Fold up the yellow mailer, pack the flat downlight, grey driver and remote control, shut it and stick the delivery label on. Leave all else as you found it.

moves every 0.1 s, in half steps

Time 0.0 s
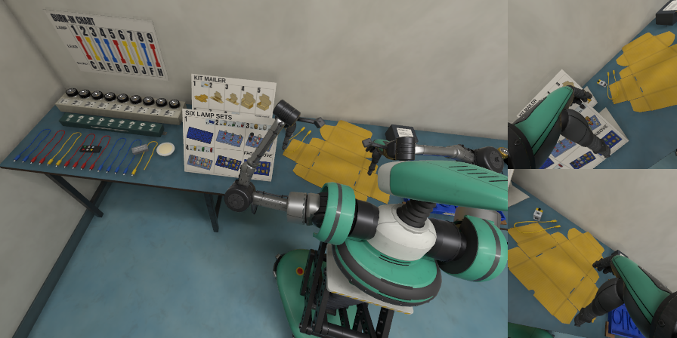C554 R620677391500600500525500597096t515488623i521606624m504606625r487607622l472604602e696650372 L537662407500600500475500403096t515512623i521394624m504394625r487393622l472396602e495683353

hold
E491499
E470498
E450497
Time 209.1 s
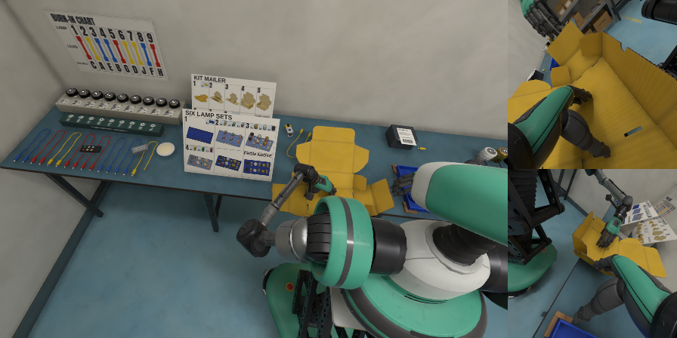C554 R668703369501600500401501510096t516489624i521606624m504608625r487611621l470607600e726643296 L584733382503600507400503503096t515513622i521394624m504393625r488393622l472395602e508688316

Rt497497499l502497502 Lt499495501m502518502
Rm500499500l502498501
Rr500499500l501499501
R498500502 Lt499492503i500504502m501516502r500501500l500501500
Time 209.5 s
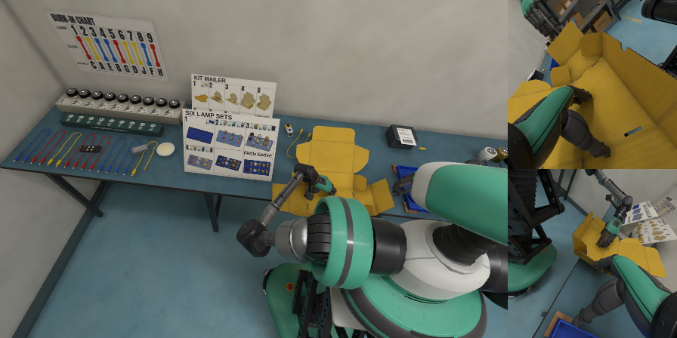C554 R668703369501600500401501510096t515488623i521606624m504607625r487607621l473602603e726643296 L584733382503600507400503503096t515512622i521394624m504393625r488393622l472395602e508688316

R487488506500502500500 L492502497t500487503i500511502m500511501r500506500l500505503
R471474512500504500500e498494514 L490474497t500484502i500511501m500513500r500511500l500508504
R460464515500506502500 L494448501t501487501i500508500m500511500r500511500
R455462514500506502500 L500434502t500497499i500504498r500511500l500507503
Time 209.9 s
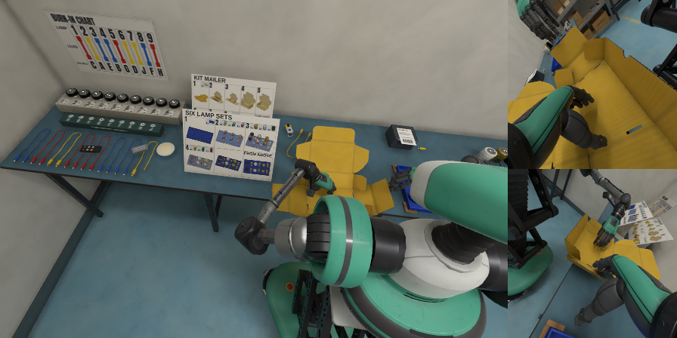C554 R662698372501600500401501513096t515488623i521606624m504607625r487607621l472605602e726642298 L582726382501600506400501503074t515496625i521408626m504407625r488406622l472404606e507686318

R457464509500506502500 L501442506498492502500t500498499i500500499m500505500r500504500l500506503
R459464509500506502500 L501454512498480500500i500503500r500503500
R455474508500506500500 L502462518498472498500t500490500i500504500
R446492507500506500500 L501466520496470497500t500499500i500499500r499500500
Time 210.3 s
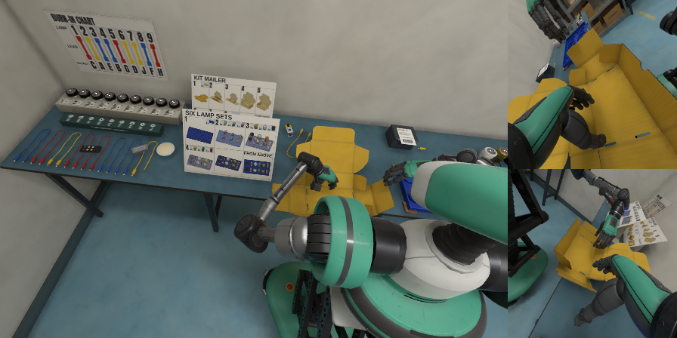C554 R654692373500600500401500517096t515488623i521606624m504607625r487607621l472605602e724643303 L583718384500600505400501491068t515493624i521411626m504411625r488410622l472409609e506685319

R442500505500506500500 L499470520496470497500i500501500r500501500
R442500501500506500500 L501470520498470498500t500504500
R444500501500506500500 L502468520498470498500
R444502501500506502500 L502468518498470498500
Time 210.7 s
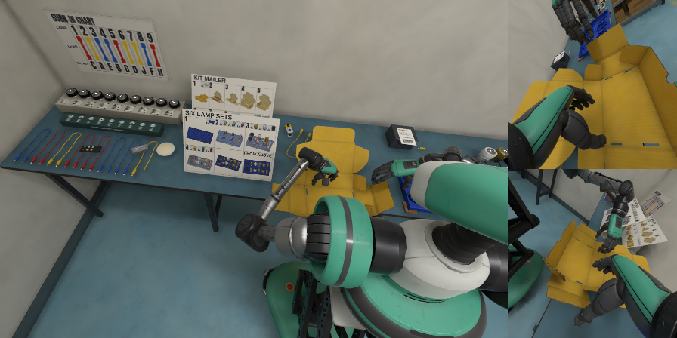C554 R640692374500600499402501522096t515488623i521606624m504607625r487607621l472605602e721647309 L583710388502600502406502466068t515495624i521411626m504411625r488411622l472409609e507685320

R444502501500506502500 L501470520498468498500
R444500501502506500500e484508532 L501470522498468498500
R444500503502506500500 L503472528498470496500
R444500503500506500500 L506472533500470498500
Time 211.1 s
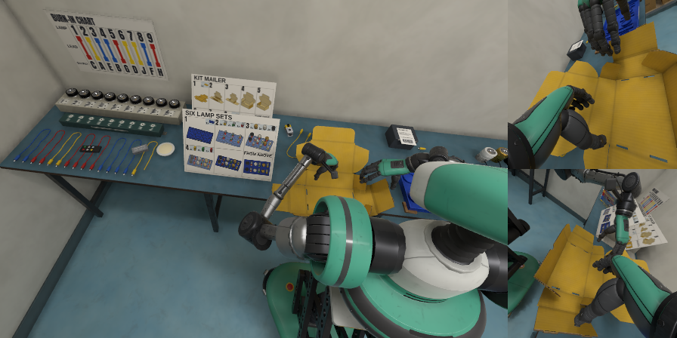C554 R628692374500600500404500526096t515488623i521606624m504607625r487607621l472605602e717649316 L583704394503600501416503446069t515495624i521412626m504411625r488411622l472409609e509687322

R444500503500506502500 L509472539500468500500
R444500501500506502500 L511474541502468500500
R444502501500506500500 L511474543502470500500
R444502503502506500500 L509472543502470500500
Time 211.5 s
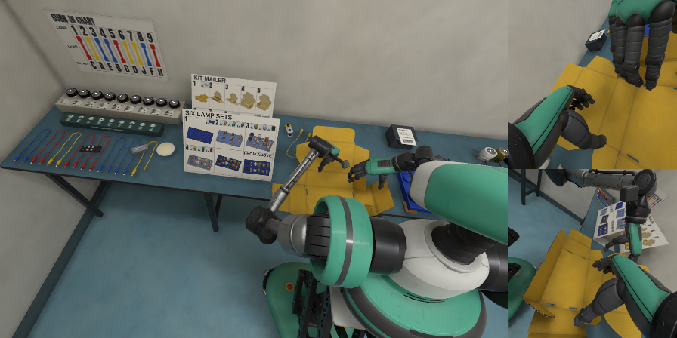C554 R616693375500600499405500531096t515488623i521606624m504607625r487607621l472605602e711652324 L586698403503600502431503428069t515495624i521412626m504411625r488411622l472409609e515687328

R454514502502504500500 L510472545502468498500
R468532500502504500500 L511474543502468498500
R480548501504504500500 L513474541502470500500
R484552502 L513472539502470500500
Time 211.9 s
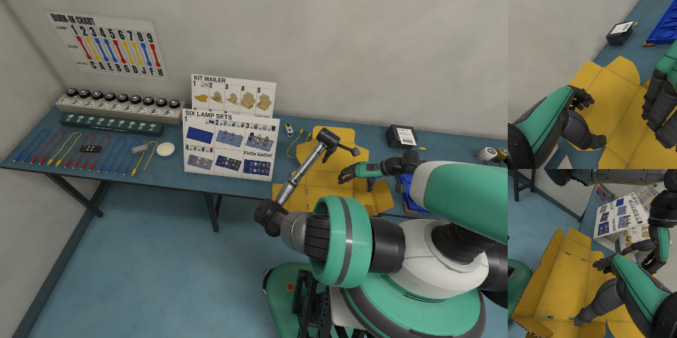C554 R610698375501600501406500533096t515488623i521606624m504607625r487607621l472605602e706656328 L588693411504600503447504415069t515495624i521412626m504411625r488411622l472409609e522686335

R484554500504502501500 L513472539502470500500
R482554500504504501500e490518499 L511474541502468500500
R480554501504504500500 L512476545502470500500
R480552499504502499500 L514482547502474500500
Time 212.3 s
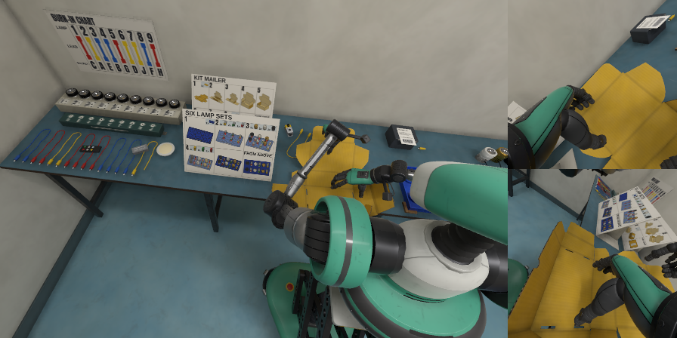C554 R606711376501600504407499535096t515488623i521606624m504607625r487607621l472605602e703661328 L591687421503600505470505405069t515495624i521412626m504411625r488411622l472409609e530684342

R484552498504502500500 L515492553502478500500
R488552498 L513500559502480500500
R492554499502502502500 L514504565500482502500
R496556499 L514504567500484502500
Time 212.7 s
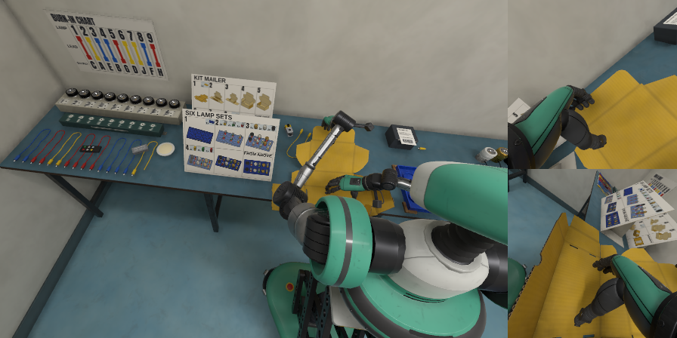C554 R603723375500600505407499537096t515488623i521606624m504607625r487607621l472605602e700666327 L594687434502600505484505401069t515495624i521412626m504411625r488411622l472409609e538679349

R500558500 L516504564502484500500e521462538
R502556500 L518504562502484500500e507452539
R502540498 L510504545502488500500
hold
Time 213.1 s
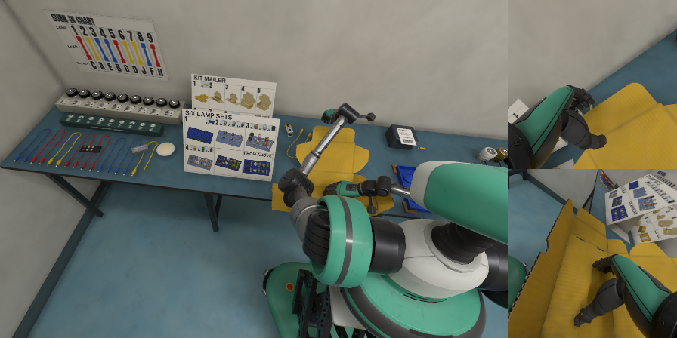C554 R604733375500600505407498537096t515488623i521606624m504607625r487607621l472605602e699670325 L596688445501600505493505400069t515495624i521412626m504411625r488411622l472409609e542671356

hold
R500498500
hold
R500502500
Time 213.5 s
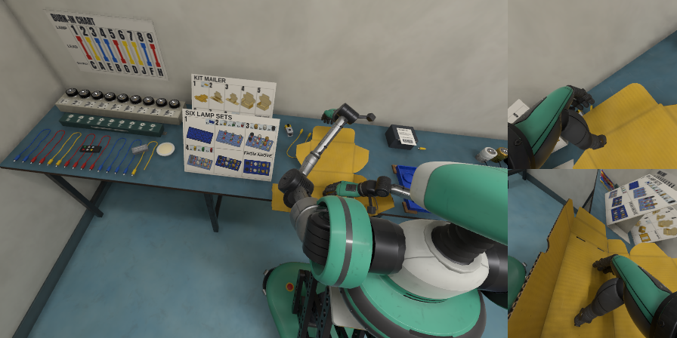C554 R604733375500600505407498537096t515488623i521606624m504607625r487607621l472605602e699670325 L596688445501600506493506400069t515495624i521412626m504411625r488411622l472409609e542671356

R500508500
R500512500
R502514500
hold
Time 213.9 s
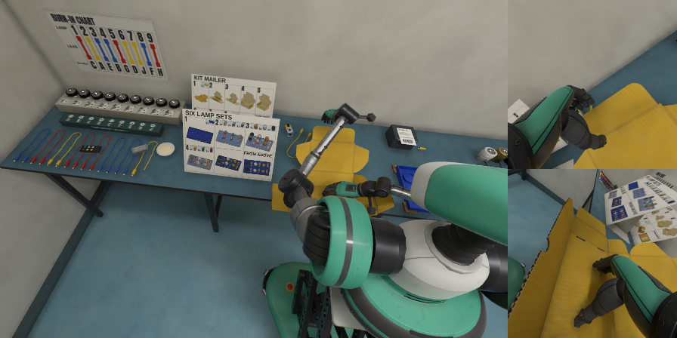C554 R603734376499600506407497537096t515487623i521606624m504606625r487607621l472605602e698670325 L596688445501600506493506400069t515495624i521412626m504411625r488411622l472409609e542671356

hold
hold
Rt500502501
R502512498
hold
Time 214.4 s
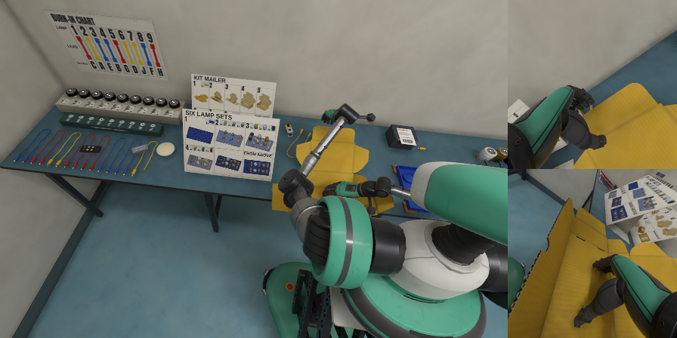C554 R603734376499600506407497537096t515487623i521606624m504606625r487607621l472605602e698670325 L596688445501600506493506400069t515495624i521412626m504411625r488411622l472409609e542671356

hold
Rt500502501m500501501 L501508508502500500500
L503516512
L505520511502500502500
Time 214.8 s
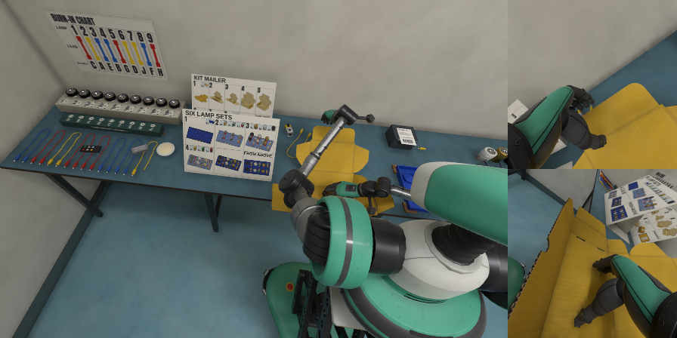C554 R603734375499600506407497537096t515487623i521606624m504606625r487607621l472605602e698670325 L597690446501600507493507400069t515495624i521412626m504411625r488411622l472409609e543671356

Rt500503501 L505520511504498501500
L503526508e496504497
L500532502
L498534502
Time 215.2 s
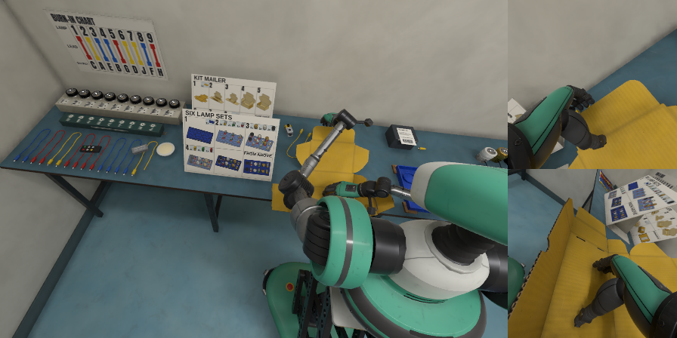C554 R603734375499600506407497537096t515487623i521606624m504606625r487607621l472605602e699670325 L597695447501600509494509401069t515495624i521412626m504411625r488411622l472409609e543672355

R502512500t501503501m501501501 L500532500
L500510486
L498484470
L497468464
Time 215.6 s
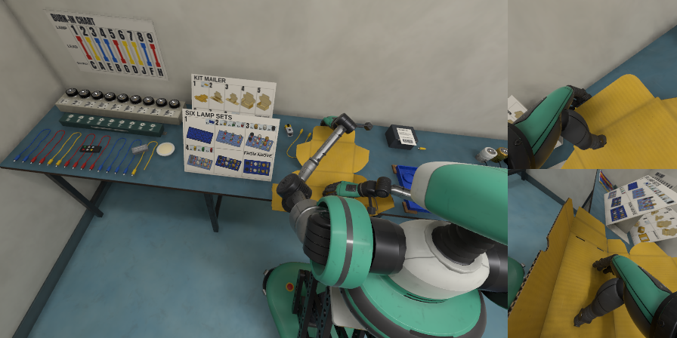C554 R603733376499600506407497537096t516487623i521606624m505606626r487607621l472605602e699670325 L597696443501600509494509401069t515495624i521411626m504411625r488411622l472409609e541675353

R500512498498500496500t500504501 L497466464
Rm500501500 L495466462
Rm499501500 L495466458500500500500
L494466454i500501500
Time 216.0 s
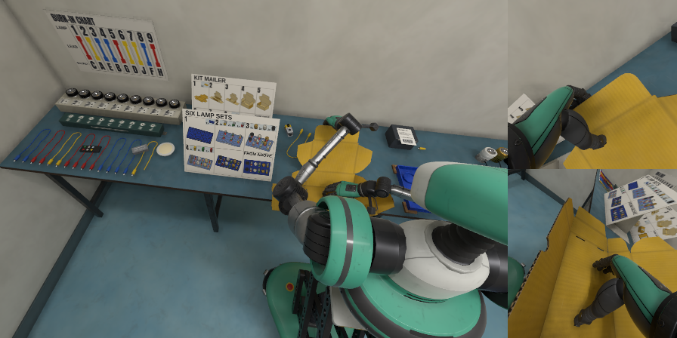C554 R603733376499600506407497537096t515487623i521606624m505607625r487607621l472605602e699670325 L597688435501599511494511401069t515495624i521410626m504411625r488411622l472407608e538676352

L496468454500500500500l500503501
Rt500504501 L496470452500500500500i500502500
L496474450500500500500
L496476450500500500500i499502500l500504501
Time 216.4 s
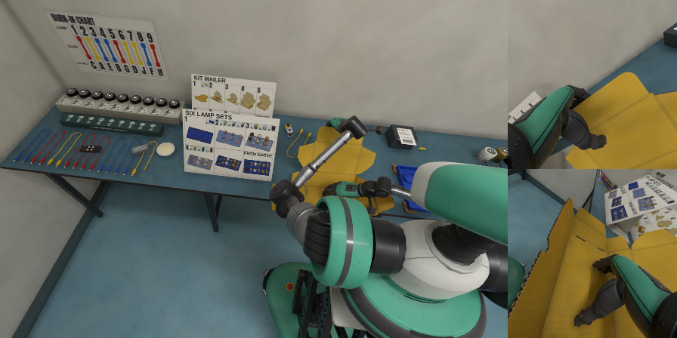C554 R603733376499600506407497537096t515487623i521606624m504607625r487607621l472605602e698670325 L596682426501599512494512401069t515495624i521411625m504411625r488411622l472408608e535678350

L496474450i500501500
L495478448
L495482448l500501500e487504492
L495484448i500499500
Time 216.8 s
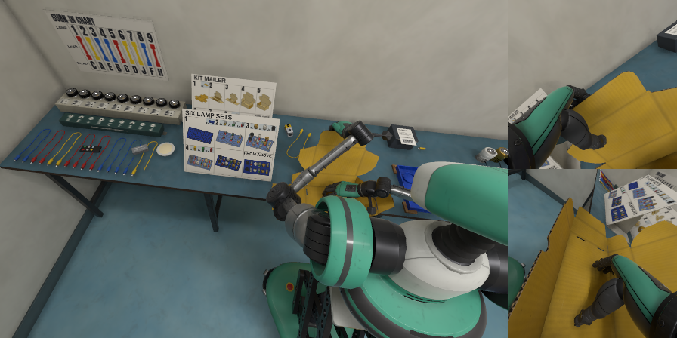C554 R603733376499600506407497537096t515488623i521606624m504607625r487607621l472605602e698670325 L595677415501599513494513401068t515495624i521412625m504411625r488411622l473410608e532680347

L495484446l499500500
Rt500505501 L493486446l500503501
L493490448l499499500
Rt500506501 L493492448496500501500l500504501
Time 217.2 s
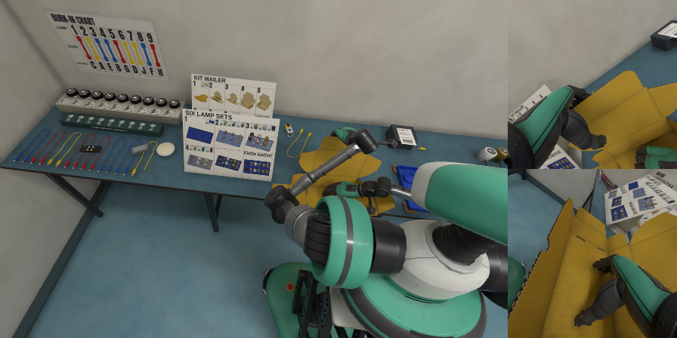C554 R603733375500600506407497537096t515488623i521606624m504607625r487607621l472605602e698670325 L594673402501599512494512401069t515495624i521411625m504411625r488411622l473409608e531681345

L496494450l499502500
Rt500505501 L498494456496500501500l499503501
Rt500503500 L499498464496500501500l500505501
L500498468496500499500l500502501e496498501
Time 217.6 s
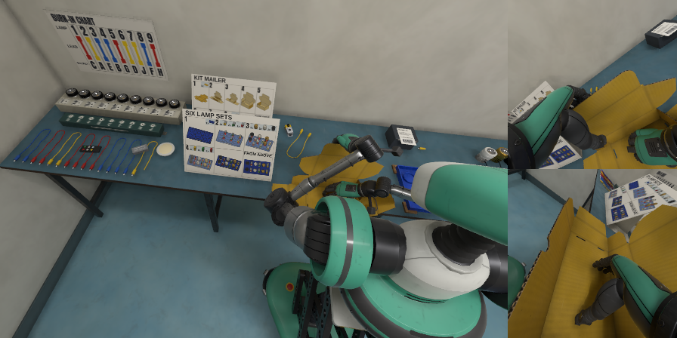C554 R604733375500600506407498537096t515489623i521606624m504607625r487607621l472605602e698670325 L594672392500599510493510401069t515495624i521411625m504411625r488411622l472413609e531683344

Rt501503500m499499501 L500498470496500499500l501504501e468474518
L498498482l501504501e466470520
Rt501503501 Ll502506501
Ll502505501
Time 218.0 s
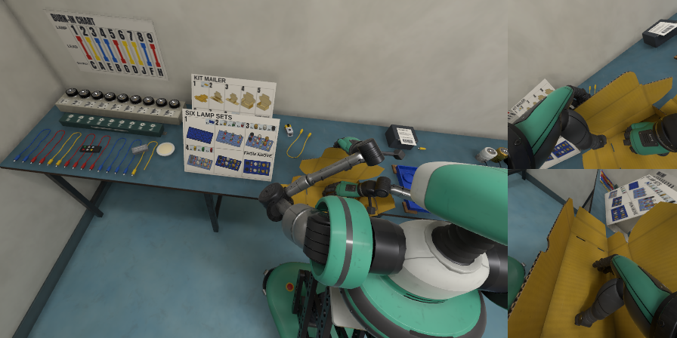C554 R603733376500600506407497537096t515489622i521606624m504606625r487607621l472605602e698670325 L593672389501600509493509401069t515495624i521411625m504411625r488411622l474417610e526679346

Ll501504501
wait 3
Rm500501500 Ll501500500
Ll500499500
hold
Ll500499499
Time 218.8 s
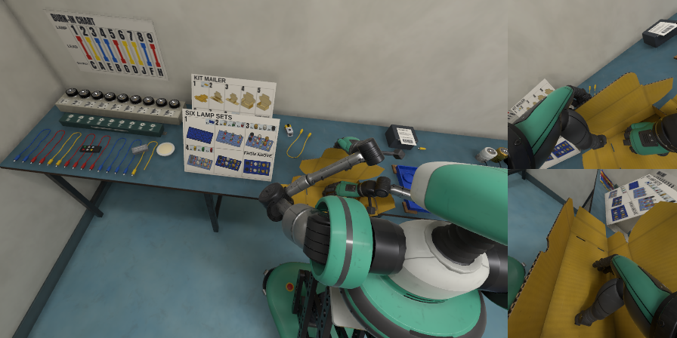C554 R603733376500600506407498537096t515489623i521606624m504606625r487607621l472605602e698670325 L593672389501600509493509401069t515495624i521411625m504411625r488411622l474418611e526679346

Ll500498499
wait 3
Ll500501500
hold
Ll500502501
hold
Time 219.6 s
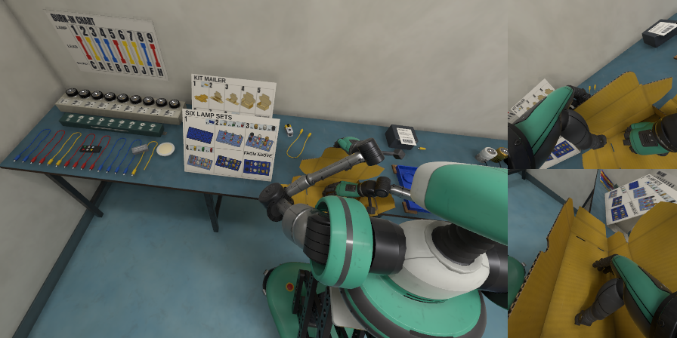C554 R603733376500600506407498537096t515489623i521606624m504606625r487607621l472605602e698670325 L594672389501600509493509401069t515495624i521411625m504411625r488411622l474417610e526679346

Ll500502501
hold
Rt501503501
Rm500501501
Ll500499500
hold
R502512498 Ll500499499
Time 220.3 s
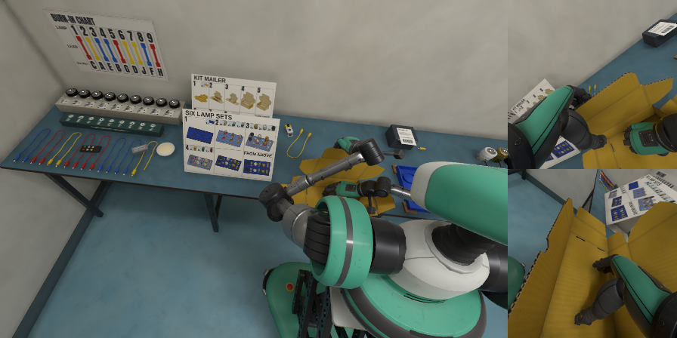C554 R603733376500600506407498537096t515490623i521606624m504606626r487607621l472605602e698670325 L594672389501600509493509401069t515495624i521411625m504411625r488411622l474416611e526679346

hold
Rt501502500
hold
Ll500500501
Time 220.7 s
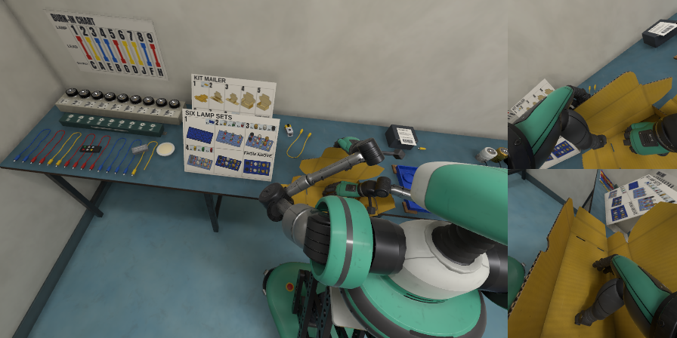C554 R603733376500600506407498537096t515490623i521606624m504607626r487607621l472605602e698670325 L594672389501600509493509401069t515495624i521411625m504411625r488411622l474416610e526679346

Rm499501500 L498500502l500501501
Ll500503501
Rt502503501 Ll500501500
hold
Rt502503501
Ll499499500
Rt502502501
Ll499499500
hold
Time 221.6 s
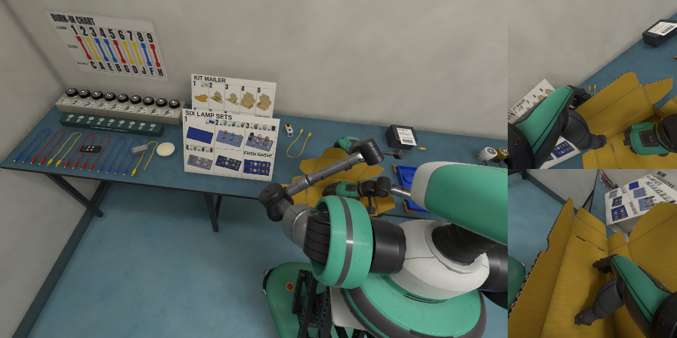C554 R603733376500600506407498537096t515490623i521606624m504606625r487607621l472605602e698670325 L593672389501600509493509401069t515495624i521411625m504411625r488411622l473414610e526679346

Rt502502500 Ll500499499
Ll500498499
Ll500499499
hold
Rt502502501
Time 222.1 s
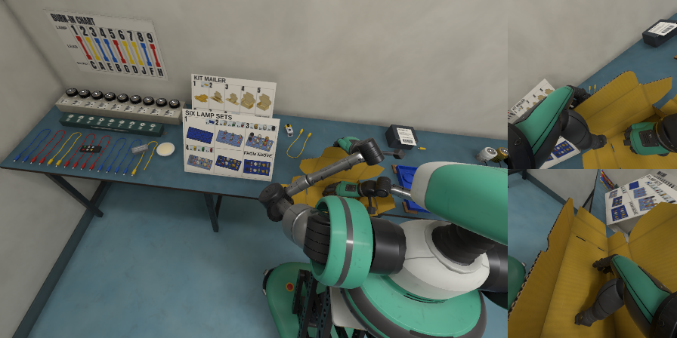C554 R603733376500600506407498537096t515490623i521606624m504607625r487607621l472605602e698670325 L593672389501600509493509401069t515495624i521411625m504411625r488411622l473413609e526679346

Rt502503501m500500501
Rt502503501m500500501 Ll500501501
Rm500501500 Ll500502501
Rt502502500m499500500 Ll500504501
Rm499500500 Ll501505501
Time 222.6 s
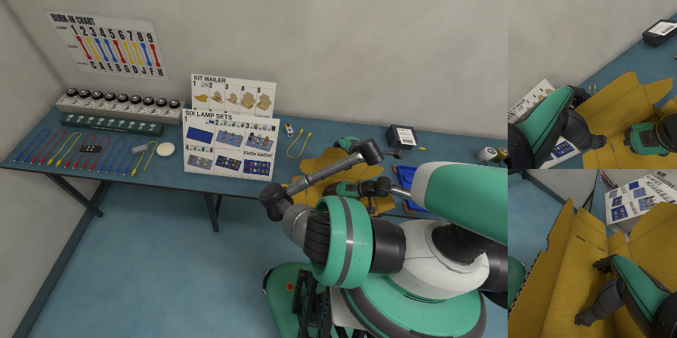C554 R603733376500600506407498537096t515490623i521606624m504607625r487607621l472605602e698670325 L593672389501600509493509401069t515495624i521411625m504411625r488411622l473414610e526679346

Ll501504501
hold
Rm500500501
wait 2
Ll499500500
Rm500499500 Ll500499500
hold
Ll500499500
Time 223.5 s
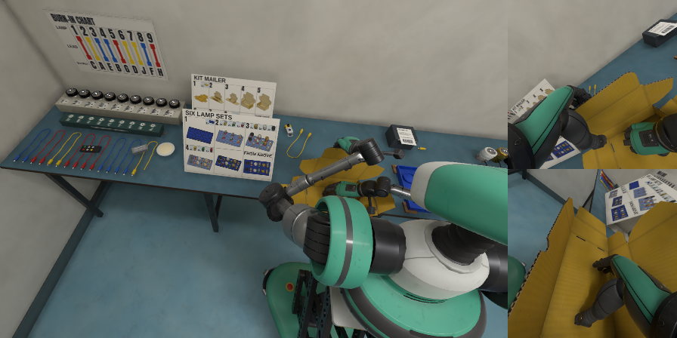C554 R603733376500600506407498537096t516489622i521606624m504607625r487607621l472605602e698670325 L593672389501600509493509401069t515495624i521411625m504411625r488411622l474416610e526679346

Ll500499499
Ll500498499
hold
Ll500499500
Rt501502501m499499501 Ll500501500
hold
Ll500502501
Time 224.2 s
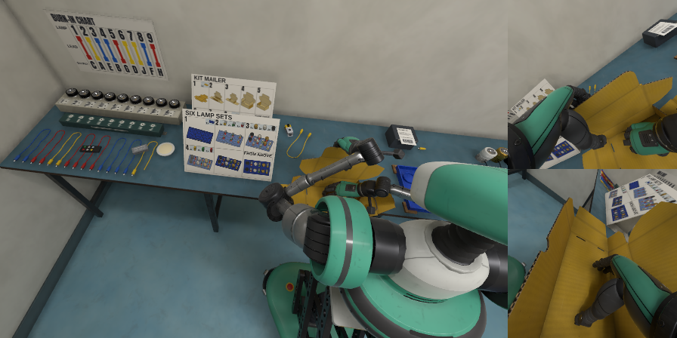C554 R603733376500600506407498537096t515489622i521606624m504606625r487607621l472605602e698670325 L593672389501600509493509401069t515495624i521411625m504411625r488411622l474414609e526679346

hold
Rt501503501m500499501 Ll500503501
Ll500500499
hold
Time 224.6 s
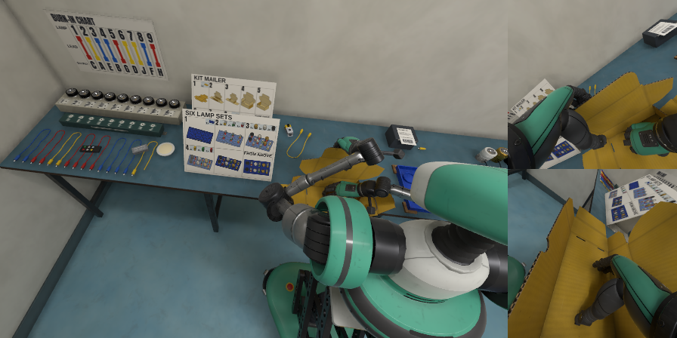C554 R603733376500600506407498537096t515489623i521606624m504606625r487607621l472605602e698670325 L593672389501600509493509401069t515495624i521411625m504411625r488411622l474416610e526679346

Ll500499500
Rm500500501
Ll500502501
Ll500502500
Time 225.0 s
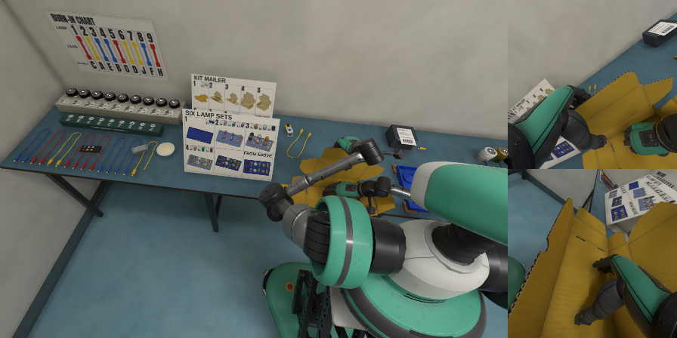C554 R603733376500600506407498537096t515490623i521606624m504606625r487607621l472605602e698670325 L593672389501600509493509401069t515495624i521411625m504411625r488411622l474414610e526679346

Ll500500499
Ll499500500
hold
Ll500501501
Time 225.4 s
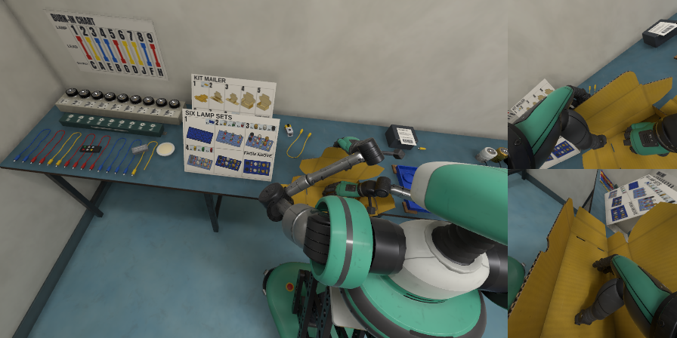C554 R603733376500600506407498537096t515490623i521606624m504606626r487607621l472605602e698670325 L593672389501600509493509401069t515495624i521411625m504411625r488411622l473414610e526679346

Ll501502500
hold
Ll500499499
Ll500497499
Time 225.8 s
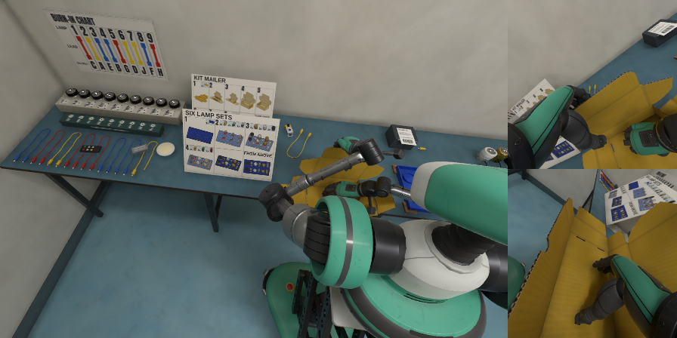C554 R603733376500600506407498537096t515490623i521606624m504606626r487607621l472605602e698670325 L593672389501600509493509401069t515495624i521411625m504411625r488411622l474416610e526679346

Ll500498500
hold
Ll500502500
Ll500503500
Ll500503500
hold
Rt502502500 Ll500501501
Ll500502501
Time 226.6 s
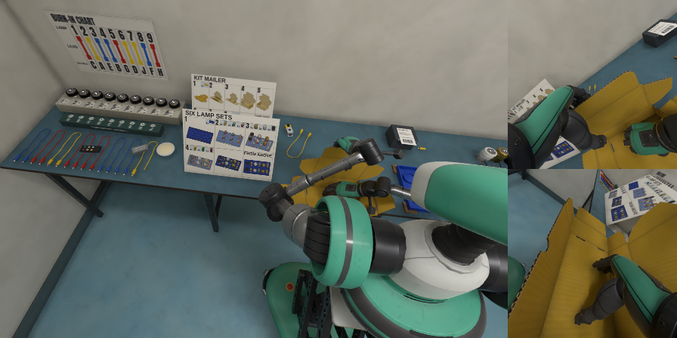C554 R603733376500600506407498537096t515490623i521606624m504606626r487607621l472605602e698670325 L593672389501600509493509401069t515495624i521411625m504411625r488411622l474415610e526679346

Rm500499500 Ll500504501
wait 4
Rt501503501m499499501 Ll501501500
Rt501502500
hold
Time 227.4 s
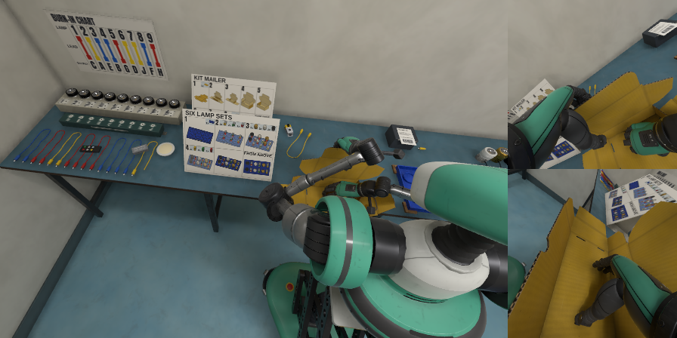C554 R603733376500600506407498537096t515489622i521606624m504606625r487607621l472605602e698670325 L593672389501600509493509401069t515495624i521411625m504411625r488411622l475419610e526679346

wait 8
Rm500498501
Ll500499500
Ll500499500
Ll500501500
Ll500501500
L501502506t500495500i500505500m500505500r500504500l499497500
L502502514l498495499
L501502520498500500500t500495500i500505500m500505500r500504500l498496499
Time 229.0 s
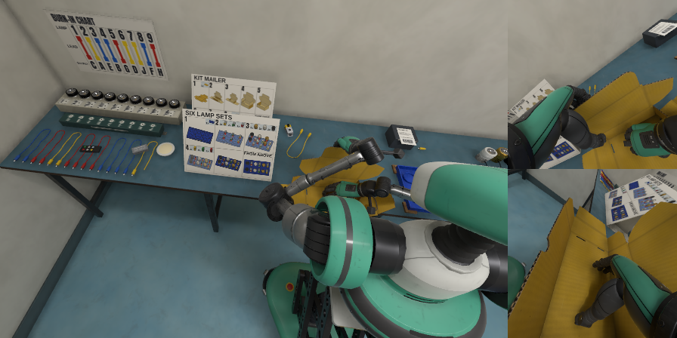C554 R603733376500600506407498537096t515489622i521606624m504607625r487607621l472605602e698670325 L594672390501600509493509401064t515492624i521414625m504414625r488413622l474415610e526679346

L501502522t500495500i500505500m500505500r500505500l499497499
L501502522498500500500t500495500i500505500m500505500
L503502522t500496500i500505500m500505500r500505500
L503500522498500500500t500496500i500505500m500505500r500505500
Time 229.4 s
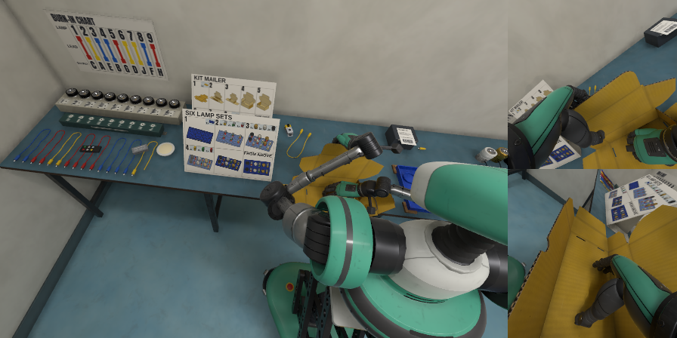C554 R603733376500600506407498537096t515489622i521606624m504607625r487607621l472605602e698670325 L594672395500600507493507400051t515486624i521421625m504420626r488419622l472412609e527678347

L503500522t500496500i500505500m500505500r500505500
L503502522t500496500i500505500m500505500r500505500
L501502522498500500500t500496500i500505500m500506500r500505500
L499502522t500496500i500505500m500506500r500506500
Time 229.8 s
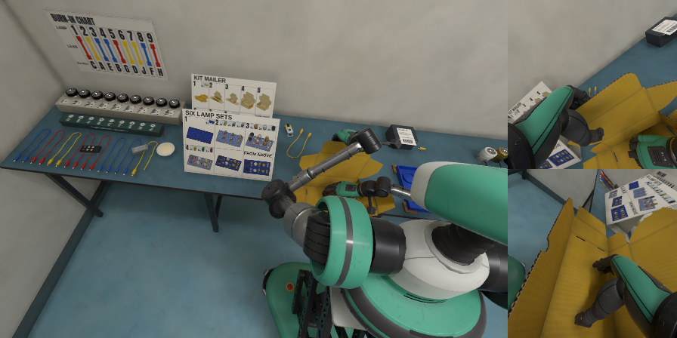C554 R603733376500600506407498537096t515489622i521606624m504607625r487607621l472605602e698670325 L595673398500600506493506400041t515482624i521426625m504426626r488425622l472412609e528677349

L499502522t500496500i500505500m500506500r500506500
L500502518t500496500i500505500m500506500r499506500
Rm500497501 Lt499496500i500506500m500506500r499506500
Lt499496500i500506500m500506500r500506500
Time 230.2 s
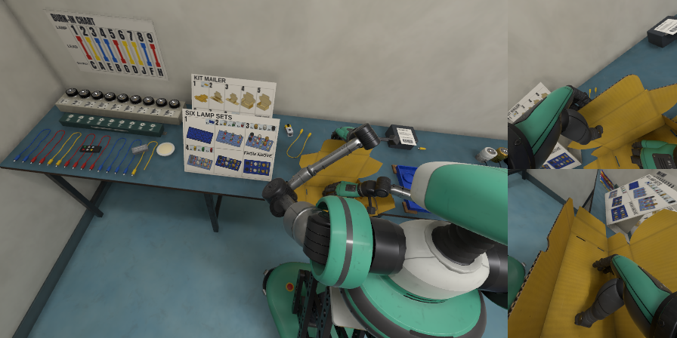C554 R603733376500600506407498537096t515489622i521606624m504607625r487607621l472605602e698670325 L595673402500600506493506400028t515477624i521433626m504434626r487433622l472412609e529676350

Lt500496500i500506500m500501499r500506500
Lt500496500i500506500r500506499
Lt500496500i500506500r500506499
Lt500496500i500507500r500501500
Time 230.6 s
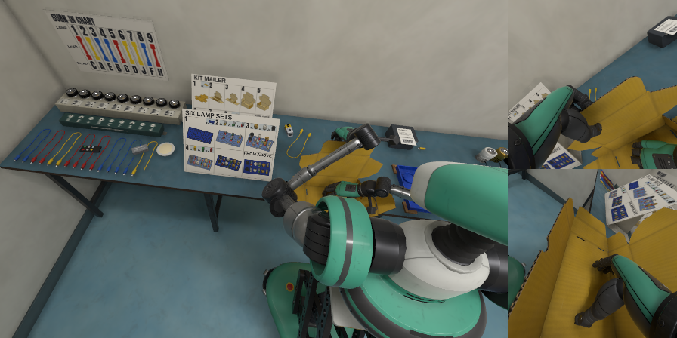C554 R603733376500600506407498537096t515489622i521606624m504607625r487607621l472605602e698670325 L595673402500600506493506400020t515472624i521439626m504435625r487439622l472412609e529676350

Lt500496500i500507499r500499500
Lt500496500i500501499
Lt500496500
Lt500496500
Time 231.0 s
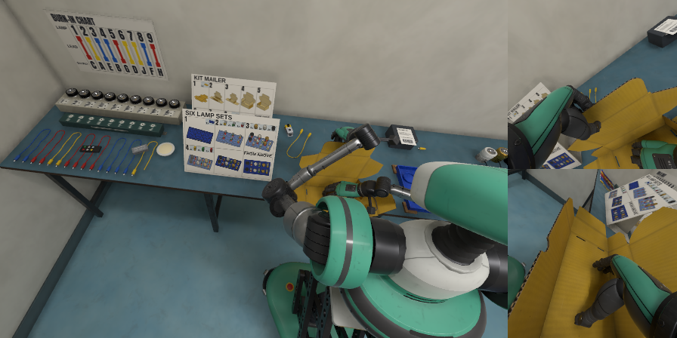C554 R603733376500600506407498537096t515489622i521606624m504607625r487607621l472605602e698670325 L595673402500600506493506400013t515467624i521444625m504435625r487439622l472412609e528676349

Lt500496500
L498504502t500496500
L498506502t500496500
L500506500t500496500
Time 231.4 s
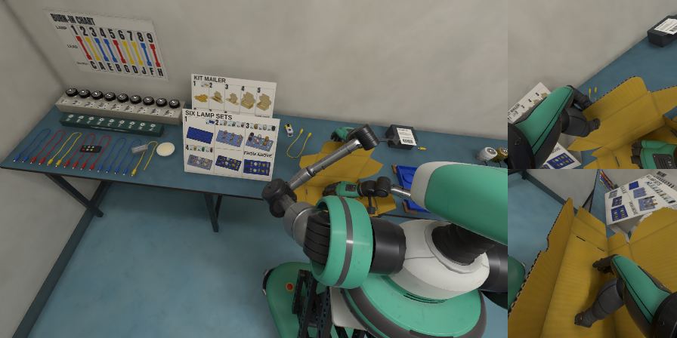C554 R603733376500600506407498537096t515489622i521606624m504607625r487607621l472605602e698670325 L595673402500600506493506400009t515463625i521442625m504435625r487439622l472412609e528676349

L500506500t500496500
Lt500498500l500501500
L500504502t501491496i500505498m500502499r500501500
L500506502t502480490i499512495m500506498r500503499l500502500
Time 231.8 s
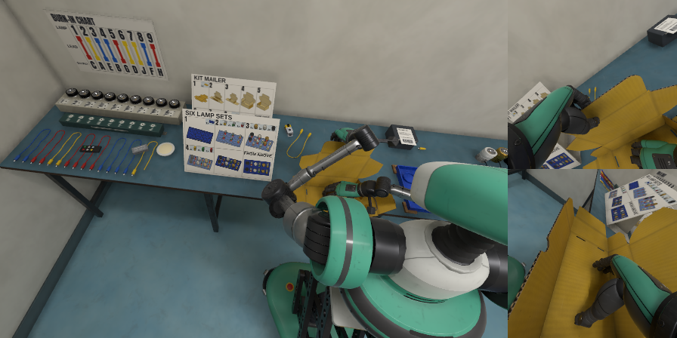C554 R603733376500600506407498537096t515489622i521606624m504607625r487607621l472605602e698670325 L595674402500600506493506400004t516458624i521443625m504435625r487440622l472413609e528677349

L500506500t504471483i499518492m500508497r501504498l500502501
L500506500t504473485i499519492r501504499l500502500
L500506500498500500500t503475486
Lr500504499
